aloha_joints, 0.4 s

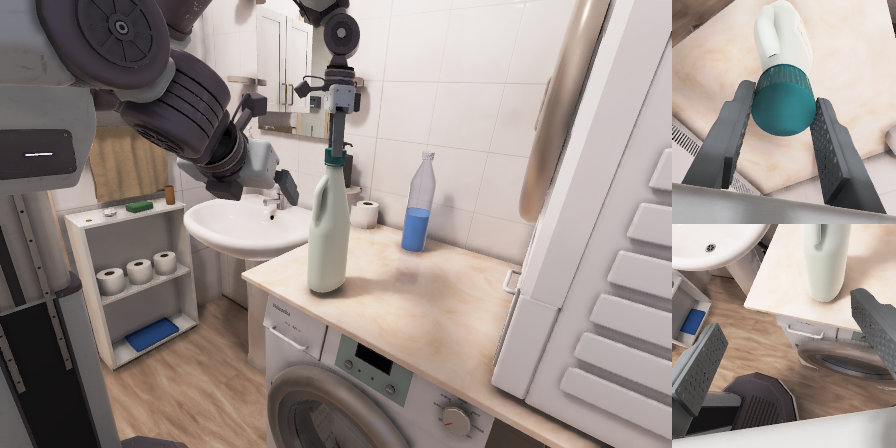R joints 91 2 -87 96 -40 20 -103, 361 259 1195, -38 73 -57, 89 46 -1, 104. L joints 128 4 89 113 72 33 -168, 332 504 1235, 0 1 -100, -70 71 0, 44. Torso joints 854. Camera 735 -65 1332, -52 77 -35, 81 58 7
[2.227, 0.068, 1.554, 1.965, 1.250, 0.575, -2.928, 0.42, 1.581, 0.039, -1.515, 1.671, -0.699, 0.345, -1.803, 1.00, 0.854]

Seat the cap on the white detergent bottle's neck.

[2.213, -0.068, 1.557, 2.107, 1.256, 0.569, -2.925, 0.29, 1.190, 0.038, -1.577, 1.758, -0.372, -0.120, -1.943, 1.00, 0.855]
